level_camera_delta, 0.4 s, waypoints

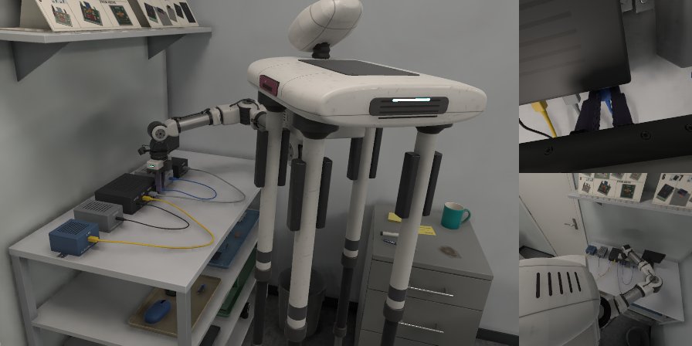R -354 641 1466, 0 100 0, 26 0 96, 15. Base. Camera 686, 2 36 93, 100 -4 0

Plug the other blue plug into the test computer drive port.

R492500502500500501485 B500500500
